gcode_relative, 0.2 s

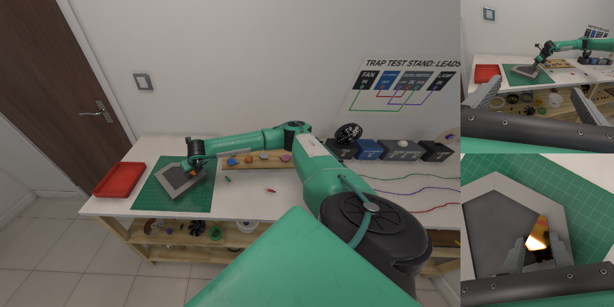R 644 -217 894, 46 2 -89, 3 -100 -1, 38. L 364 393 1134, 43 -90 -7, -90 -43 2, 110. Base. Head -37 41. Camera 121 -50 1453, 60 -46 -66, -61 -79 0

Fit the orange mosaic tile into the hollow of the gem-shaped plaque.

T1 G91 G1 X0.5 Y0.3 Z0.8 A-0.1 B-0.2 C0.1 S52.3
